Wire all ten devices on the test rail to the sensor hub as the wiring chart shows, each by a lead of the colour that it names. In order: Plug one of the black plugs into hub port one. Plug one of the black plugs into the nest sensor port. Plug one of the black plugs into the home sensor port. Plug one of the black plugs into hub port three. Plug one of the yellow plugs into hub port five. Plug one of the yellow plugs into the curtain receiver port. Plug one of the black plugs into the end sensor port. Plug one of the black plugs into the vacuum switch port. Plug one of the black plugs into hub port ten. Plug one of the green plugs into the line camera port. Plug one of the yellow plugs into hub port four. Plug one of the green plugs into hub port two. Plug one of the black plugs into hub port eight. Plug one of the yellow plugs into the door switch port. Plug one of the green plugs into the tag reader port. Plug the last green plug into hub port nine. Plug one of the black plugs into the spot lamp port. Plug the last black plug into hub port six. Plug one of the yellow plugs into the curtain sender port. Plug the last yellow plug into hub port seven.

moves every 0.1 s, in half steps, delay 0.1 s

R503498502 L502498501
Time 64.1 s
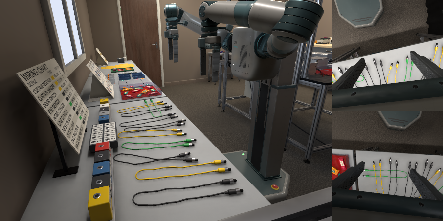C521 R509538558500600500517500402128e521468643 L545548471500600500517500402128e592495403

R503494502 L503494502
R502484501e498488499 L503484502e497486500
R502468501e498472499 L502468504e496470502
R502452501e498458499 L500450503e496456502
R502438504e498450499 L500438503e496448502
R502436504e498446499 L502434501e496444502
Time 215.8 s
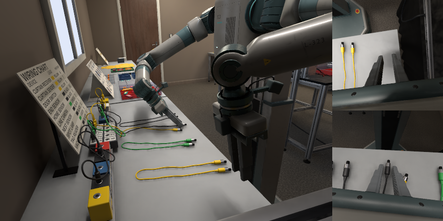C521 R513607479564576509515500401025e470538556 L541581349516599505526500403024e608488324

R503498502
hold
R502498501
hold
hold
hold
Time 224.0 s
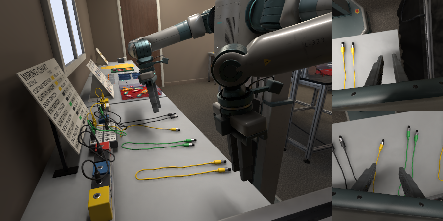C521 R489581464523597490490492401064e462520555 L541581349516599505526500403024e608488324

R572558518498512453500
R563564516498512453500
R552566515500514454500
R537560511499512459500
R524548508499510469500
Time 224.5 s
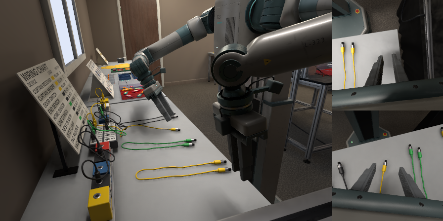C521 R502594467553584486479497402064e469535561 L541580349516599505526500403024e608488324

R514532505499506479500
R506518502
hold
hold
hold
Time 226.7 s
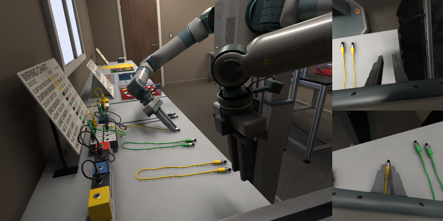C521 R504607467562577484475500403013e474543562 L541581349516599505526500403024e608488324

R481412485500492530500e459434481
R468398476499490537500e451418465
R455396463501488541500
R446398456501488544500
R438406449500488546500
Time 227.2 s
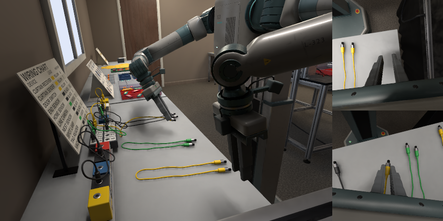C521 R497588461542590487482495402013e465527555 L541581349516599505526500403024e608488324

R433412446500488546500
R427418441500488546500
R422424440500488546500
R418432436500488546500
R416438435499488547500
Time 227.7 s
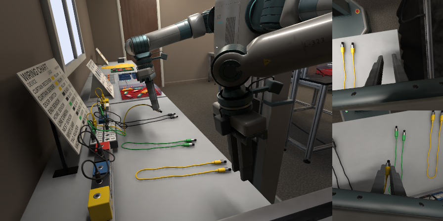C521 R482571449512599490493490401013e459510539 L541581349517599505526500403024e608488324

R413444433500488548500e494430422
R410450430500488548500e499432423
R408460429499488547500e503440424
R407470428499488547500
R404482428499488547500
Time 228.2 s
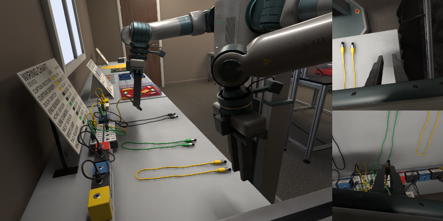C521 R463562434480597489505490401013e459497524 L541581349516599505526500403024e608488324

R402494427499488547500
R403512430499488547500
R406530432498488549500e519508436
R414554441499488550500
R425572450500486548500
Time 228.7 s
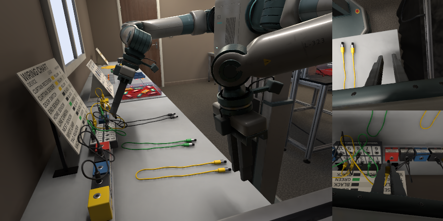C521 R443566419450586486516494401013e462496511 L541581349516599505526500403024e608488324

R441586465499486547500
R456588476499486544500
R473576486498490539500e522558472
R486560495498492529500
R497536498499494517500
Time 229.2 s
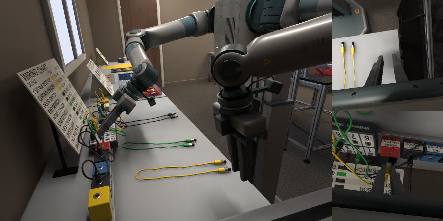C521 R434582413429568481525499403013e467507504 L541580349516599505526500403024e608488324

R502518501
hold
hold
hold
hold
R500502503500500503500
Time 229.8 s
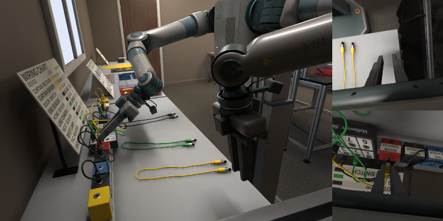C521 R434584412427565480526500404013e467509504 L541581349516599505526500403024e608488324

R500506503
R502512504499500504500
R502514504
R502518504
R502520501
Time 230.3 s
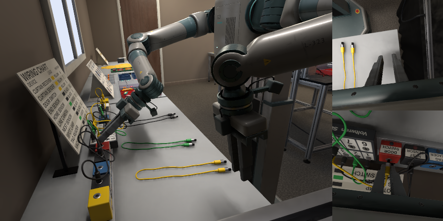C521 R434586413426564480526500404013e468511504 L541581349516599505526500403024e608488324

R500526503
R500530503
R500528503
R499522502
R500506503
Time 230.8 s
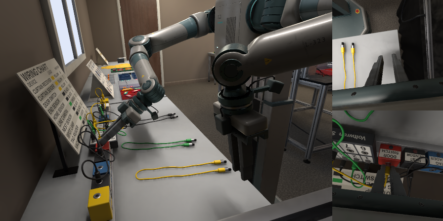C521 R434589413424562480526500404013e469514503 L541580349516599505526500403024e608488324

R500498503
R500494503
Re499490494
hold
hold
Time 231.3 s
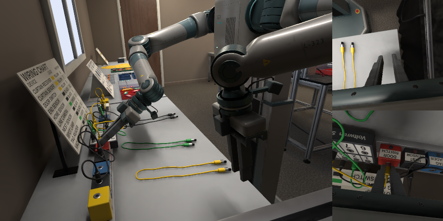C521 R434589413426564480526501404013e468512503 L541581349517599505526500403024e608488324

hold
hold
R500494503500500500510
R500494503500500500508
hold
hold
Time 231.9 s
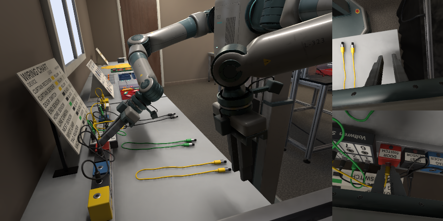C521 R434589413426565480526501404013e468512503 L541581349516599505526500403024e608488324

hold
hold
R512490504501500496500
R528470509503500487500
R546446513504502475500
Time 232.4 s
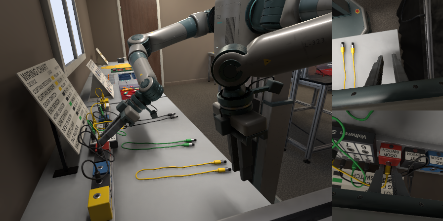C521 R435588413427565480526501404021e468511504 L541581349516599505526500403024e608488324

R562428518505504464500
R575424520507506455540e484442511
R587432522507506452540e487450510
R597444522506508449534e491462508
R606460524506508449500e494478508
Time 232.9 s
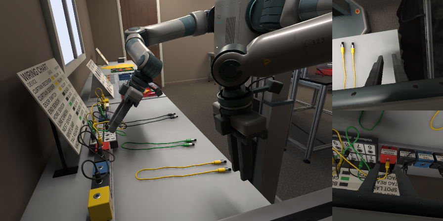C521 R448575416446583486523498403064e464500507 L541580349516599505526500403024e608488324

R610474524506508449500
R614488525506508449500
R614498525506508449500
R614508525506508446500
R613518524506508446500
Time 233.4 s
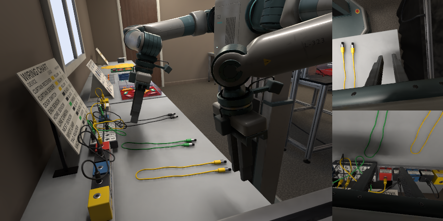C521 R470571421477597492516496401064e464502509 L541581349516599505526500403024e608488324

R610524524506508449500e508550506
R608532523506506449500e509554507
R606538524506506449500
R604544522506508449500
R601550523506508449500
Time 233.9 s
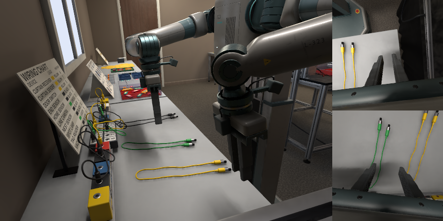C521 R492577426513599497510496401064e466514512 L541581349516599505526500403024e608488324

R598556520506508449500
R594564519506508449500
R582568518504508450500
R569572515504508450500
R550566514504506455500
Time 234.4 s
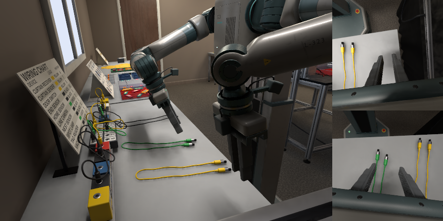C521 R511590430547588500503498400064e472533515 L541581349516599505526500403024e608488324

R532556507504504465500
R518538503503504477500
R508522503
hold
hold
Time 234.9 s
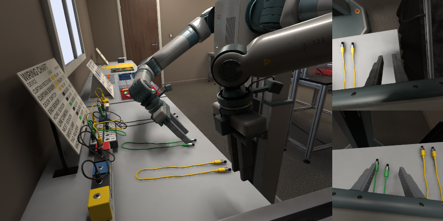C521 R516599431564577500500501400064e477542516 L541581349516599505526500403024e608488324

hold
hold
R502516501499500502461
R502532501
R503540502
